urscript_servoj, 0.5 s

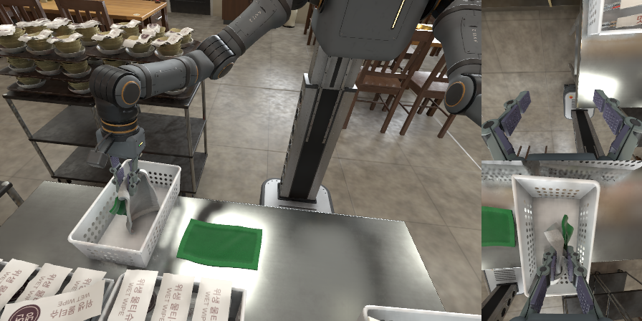R joints 36 42 60 31 -92 -18, 556 -562 129, 14 -9 -99, -5 -100 9, 15. L joints 52 0 57 0 -109 0, 641 215 168, 0 0 -100, 0 -100 0, 106. Torso joints 755. Camera 932 -289 570, -75 -4 -66, -10 99 6
servoj([0.6250, 0.7284, 1.0471, 0.5427, -1.6102, -0.3124]) # right
rq_move(219) # right
servoj([0.9101, 0.0001, 1.0017, -0.0006, -1.9097, -0.0008]) # left
rq_move(0) # left
set_torso([0.755])

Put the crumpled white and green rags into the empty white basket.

servoj([0.5861, 0.6697, 0.9269, 0.5001, -1.4411, -0.3375]) # right
rq_move(121) # right
servoj([0.9094, 0.0001, 1.0025, -0.0010, -1.9102, -0.0009]) # left
